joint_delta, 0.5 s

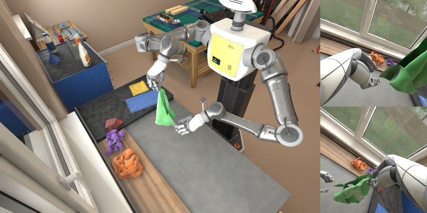R joints 79 42 -55 126 58 -106 89, 592 -43 418, 0 0 -100, 100 1 0, 0, tips 17 44 135, 27 55 136, 6 52 136, -11 51 132. L joints 35 57 -71 129 -12 -54 147, 560 89 214, 30 -76 -58, -93 -37 0, 26, tips 15 -30 134, 25 -72 136, 7 -72 135, -11 -72 131. Torso joints 790. Base. Camera 994 607 1061, -37 -59 -72, -81 59 -7

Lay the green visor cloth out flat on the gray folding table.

R500500500500500500500501t503523491i495486494m499493497 L498491500498496491500501t500501499i500500500m500500500 B500500500
